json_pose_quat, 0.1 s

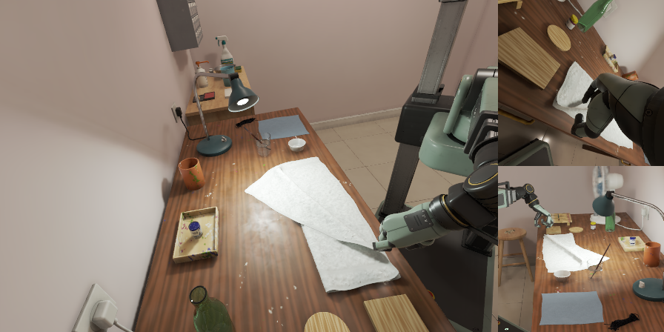R 497 -95 61, -29 -11 -95, 61 -79 -9, 15, tips 18 26 106, 17 68 108, 6 43 74, -10 40 66. Camera 914 -93 567, -57 -58 -58, -63 77 -14
{"arm": {"position": [0.497, -0.095, 0.061], "rotation": [0.006, 0.933, 0.324, -0.158], "gripper": 0.015, "thumb": [0.018, 0.026, 0.106], "index": [0.017, 0.068, 0.108], "middle": [0.006, 0.043, 0.074], "ring": [-0.010, 0.040, 0.066]}}

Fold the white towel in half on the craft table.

{"arm": {"position": [0.497, -0.105, 0.061], "rotation": [0.012, 0.929, 0.331, -0.162], "thumb": [0.018, 0.026, 0.107], "index": [0.017, 0.068, 0.107]}}
